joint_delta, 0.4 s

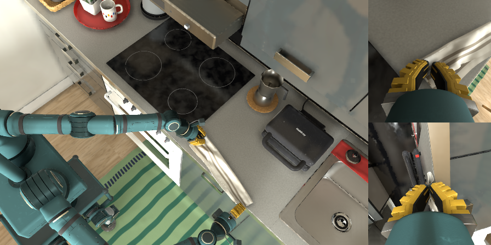R joints -85 -84 -92 71 156 -20 8, 552 -706 919, 98 -5 -20, -20 0 -98, 0. L joints -50 98 -52 28 62 36 149, 665 -387 920, 44 -52 -73, -77 -64 0, 6. Torso joints 105. Camera 170 -710 2226, 34 30 -89, 71 -71 3

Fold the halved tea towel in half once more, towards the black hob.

R495498505481499486497499 L501503498497498500503501
